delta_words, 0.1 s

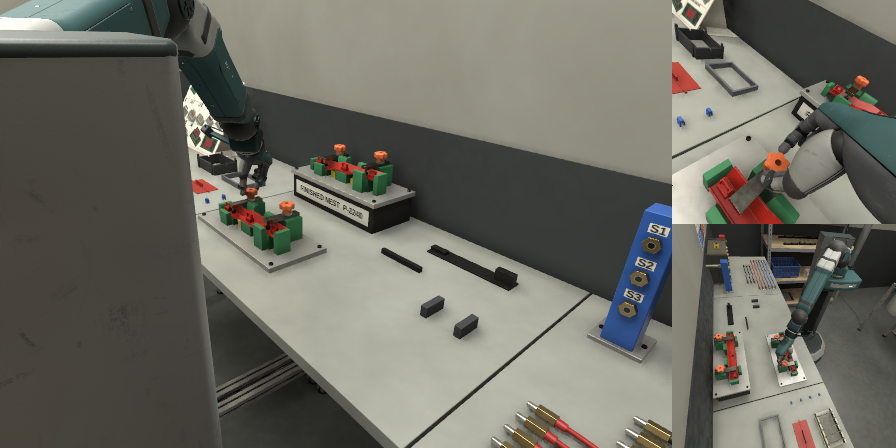R -201 369 1006, -27 95 15, 49 0 87, 18, tips 19 25 124, 15 71 125, 6 45 63. Base. Camera 445, 1 42 91, 100 -3 0

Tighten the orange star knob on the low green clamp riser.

R up 12 tipaway 0 open 16t497489500i500508500m500500506 B500500500
